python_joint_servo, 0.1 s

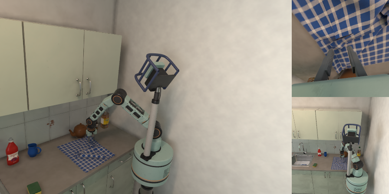R joints -40 47 -16 101 11 34 35, 534 245 996, 5 -8 -100, 26 96 -6, 34. Torso joints 292. Camera -643 1193 1982, 53 -79 -31, -79 -59 14
arm.servo_j([-0.695, 0.812, -0.276, 1.761, 0.192, 0.585, 0.602])
arm.gripper.move(0.034)
torso.move(0.292)

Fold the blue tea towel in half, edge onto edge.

arm.servo_j([-0.552, 0.796, -0.164, 1.783, 0.164, 0.572, 0.366])
